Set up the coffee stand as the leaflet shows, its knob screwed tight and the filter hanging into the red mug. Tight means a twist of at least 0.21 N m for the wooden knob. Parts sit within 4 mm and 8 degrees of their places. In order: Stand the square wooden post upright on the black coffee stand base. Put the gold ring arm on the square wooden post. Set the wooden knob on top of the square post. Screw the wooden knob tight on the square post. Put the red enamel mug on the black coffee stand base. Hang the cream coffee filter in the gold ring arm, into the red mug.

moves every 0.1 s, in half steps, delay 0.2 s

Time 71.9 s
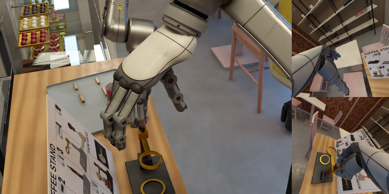C536 R483680471500600500473500404022t515532634i525570635m506570635r489544565e485583568 L491603375500600500583500556104t509510633i525388635m507387635r489387631e575600347

Rt500499500i500501500
Rm500501500
Ri499501500m500501500
Rt500500499i500502500m500502500
Rt500497500i500504500m500504500
Ri500503500
Ri500501500
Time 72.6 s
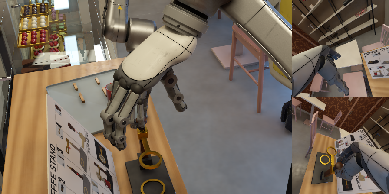C536 R483680471500600500473500404029t515528634i525573635m506573635r489544567e485583568 L491603374500600500583500556104t509510633i525388635m507387635r489387631e575600347

Rt500498500i500501500m500502500r500500502
Rr500500503
Ri500502500r500500503
Rt500499500r500500502
hold
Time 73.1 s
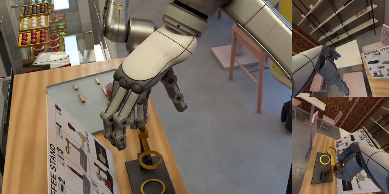C536 R483680471500600500473500404035t514526634i525576635m506577635r489544570e485583568 L491603374500600500583500556104t509510633i525388635m507387635r489387631e575600347

Rt500503500i500498500m501497500r500500501
Rt501504500i500497500m501495500
hold
Rt501503500i500497500m500495500
Rt500503500i500497500
Rt500499500
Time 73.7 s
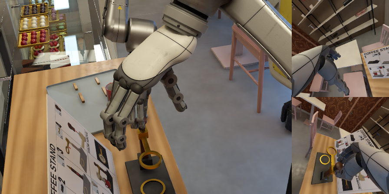C536 R483680471500600500473500404028t515529634i525573635m507572635r489544571e485583568 L491603375500600500583500556104t509510633i525388635m507387635r489387631e575600347

Rt500498500i500497501m499500500
Rt500505499i500500501m500497499
Rt501515496i499496498m500493497r500500497
Rt502522494i499492497m500489496
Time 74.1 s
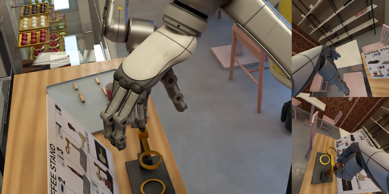C536 R483680471500600500473500404026t515528634i525570636m507570635r489544571e485583568 L491603374500600500583500556104t509510633i525388635m507387635r489387631e575600347

Rt501516496i499494498m499491497r500500497
Rt500507499i500498500m500496499r499500500
Rt500499500i500501500m500501500r500500502
Rt500499500i500501500
Rt500499500i500501500m500501500
Rt500499500i500502501m500501500
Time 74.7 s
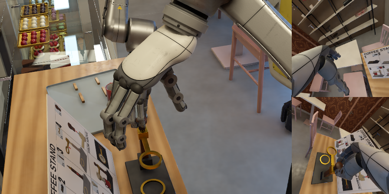C536 R483680471500600500473500404025t515530634i525570635m507570635r489544569e485583568 L491603375500600500583500556104t509510633i525388635m507387635r489387631e575600347

Rt500499500m500502500
Rt499496500i500504500m500504500
hold
Ri500503500m500503500
Rt500499500i500502500m500502500r500500501
hold
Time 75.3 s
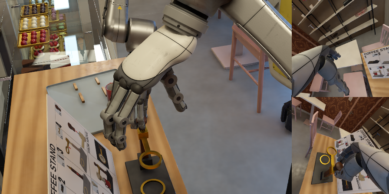C536 R483680471500600500473500404035t514525634i525576635m507576635r489544571e485583568 L491603374500600500583500556104t509510633i525388635m507387635r489387631e575600347

Rm500501500
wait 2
Rt501503500i500497500m500496500
Rt501505500i500495500m500495500
Rm500495500
Rt501504500i500495500m500495500
Rt500499500i501500500m500499500
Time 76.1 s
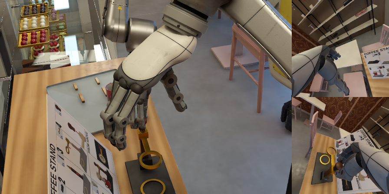C536 R483680471500600500473500404027t515529634i525572635m507572635r489544571e485583568 L491603375500600500583500556104t509510633i525388635m507387635r489387631e575600347

Rt500506498i500498499m500497498r500500499
Rt501514496i499495498m499494497r500500497
Rt502520494i498491497m499491496
Rt501519495i499492498r500500497
Rt501515496i499493498m500493497r500500497
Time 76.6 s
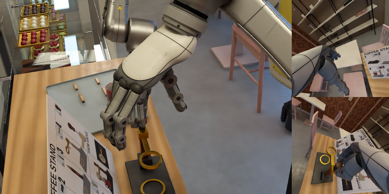C536 R483680471500600500473500404022t515531633i525569634m506570634r489544569e485583568 L491603375500600500583500556104t509510633i525388635m507387635r489387631e575600347

Rt500514497i499494499m500493498r500500497
Rt500514497r500500497
Rt500514496r500501497
Rt500507498i500497499m500497499r500500499
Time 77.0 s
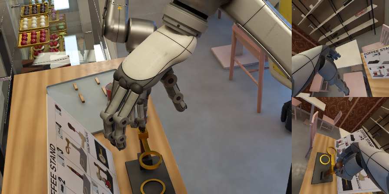C536 R483680471500600500473500404022t515531634i525569635m506570635r489544565e485583568 L491603375500600500583500556104t509510633i525388635m507387635r489387631e575600347

Rt500500499i500500499m500500499r500500502
Ri500501500m500501500
Rt500499500i500501500
Ri500501500m500501500
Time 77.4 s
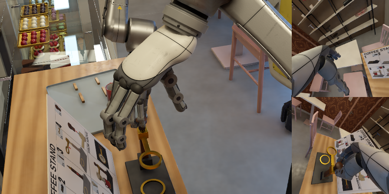C536 R483680471500600500473500404024t515530634i525570635m506570635r489544565e485583568 L491603374500600500583500556104t509510633i525388635m507387635r489387631e575600347

Rt500499500i500502500m500502500
Rt500497500i500504500m500504500
Ri500503500
Rr500500501
Ri500502500m500502500r500499503
Rt500499500r500499504
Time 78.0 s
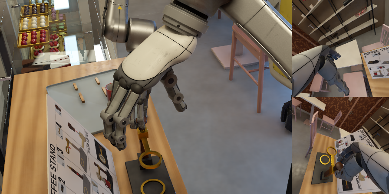C536 R483680471500600500473500404032t515526634i525574635m506575635r489544566e485583568 L491603374500600500583500556104t509510633i525388635m507387635r489387631e575600347

hold
Rr500500502
Ri500501501
Rt500502501i500499501m500497501r500500501
Rt500503500i500496500m500496500
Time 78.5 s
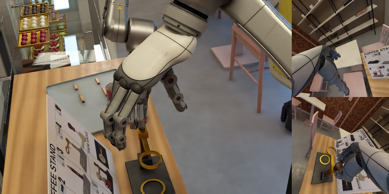C536 R483680471500600500473500404035t514525634i525576635m506576635r489543570e485583568 L491603375500600500583500556104t509510633i525388635m507387635r489387631e575600347

Rt501504500i500494500m500495500
Rt501504500i500494500m500495500
hold
Rt500499500i500499500m501500500
Rt500508498i499496499m500497498r500501499
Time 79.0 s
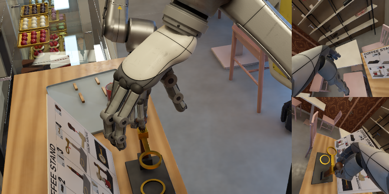C536 R483680471500600500473500404025t515529634i525570636m506571636r489543571e485583568 L491603375500600500583500556104t509510633i525388635m507387635r489387631e575600347

Rt501517495i499492497m500492496r500500497
Rt502522493i499490497m499490496
Rt502521493i499490496m500490496r500500497
Rt502522493i498489497m500489496r500500497
Rt502522493r500500497
Rt502521493r500500497
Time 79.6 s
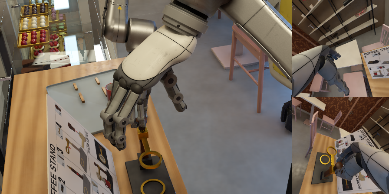C536 R483680471500600500473500404022t515531633i526568635m507569635r489543567e485583568 L491603375500600500583500556104t509510633i525388635m507387635r489387631e575600347

Rt501511497i499495498m500495498r500500499
Rt500501500i500500499m500500499r500500502
Rt500499500i500501500m500501500
Rm500501500
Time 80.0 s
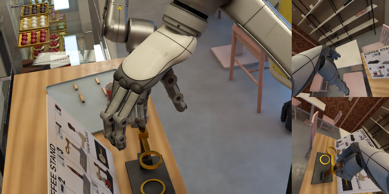C536 R483680471500600500473500404022t515531634i525569635m507569635r489543565e485583568 L491603374500600500583500556104t509510633i525388635m507387635r489387631e575600347

Ri500501500m500501500
Rt500500499i500501500m500501500
Rt499497500i500505500m500504500
Rt499496500i500504500
hold
Rt500499500i500502500m500502500r500500502
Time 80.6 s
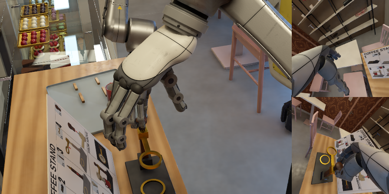C536 R483680471500600500473500404031t515527634i525574635m507574635r489543567e485583568 L491603374500600500583500556104t509510633i525388635m507387635r489387631e575600347

Rr500500503
Ri500502500r500500503
Rt500500501m500501500r500500502
Rr500500502
Rt500502500i500497500m500497500
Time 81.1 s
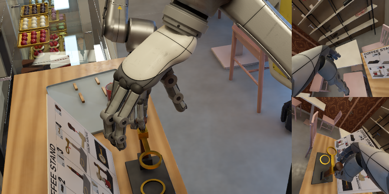C536 R483680471500600500473500404035t515526634i526576635m507576635r489543570e485583568 L491603374500600500583500556104t509510633i525388635m507387635r489387631e575600347

Rt501505500i500496500m500496500
Rt501505500i500496500m500496500
Rt501504500i500496500m500496500
Rt500499500i500496500m500496500
Rt500505499i500499500m500499500r500500499
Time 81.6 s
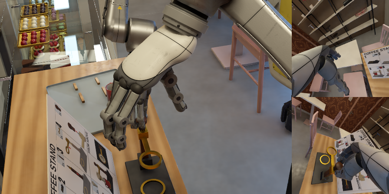C536 R483680471500600500473500404027t515529634i526572635m507572635r489543571e485583568 L491603375500600500583500556104t509510633i525388635m507387635r489387631e575600347

Rt501514496i499496498m499496498r500500497
Rt501514496
Rt501513497i499496499m500495498r500500497
Rt501514496i499494499m500494498r500500497
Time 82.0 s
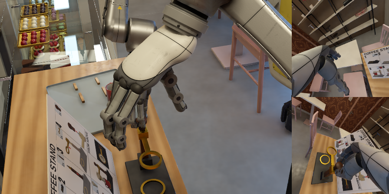C536 R483680471500600500473500404023t515531634i525570634m506570634r489543569e485583568 L491603375500600500583500556104t509510633i525388635m507387635r489387631e575600347

Rt501514496r500500497
Rt501515496i499493498m500493498r500500497
Rt501515496r500501497
Rt500508498i500497499m500497499r500500499
